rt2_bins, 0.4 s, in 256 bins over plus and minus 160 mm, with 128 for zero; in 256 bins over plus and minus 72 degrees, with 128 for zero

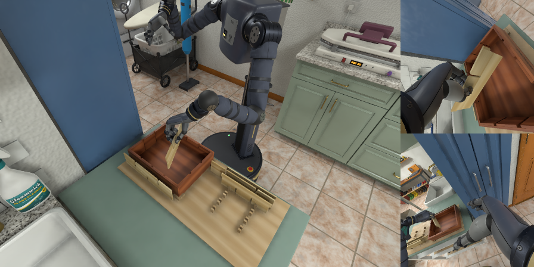R 449 -58 405, -8 84 -54, 99 1 -13, 96, tips 15 -12 123, 21 106 124, 4 106 125, -13 107 122, -28 104 102. L 516 403 175, 32 32 -89, -69 72 1, 0, tips 17 -42 122, 21 -58 125, 3 -55 123, -10 -40 66, -21 -39 60. Base. Camera 630 998 809, -25 -67 -70, -94 33 1

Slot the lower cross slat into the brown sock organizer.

0 128 128 128 128 128 128 0 128 128 128 128 128 128 128 128 128 128 128 128 128 128 128 139 111 124 129 128 120 255 128 128 128 128 128 128 128 128 128 128 128 128 128 128 128 128 128 128
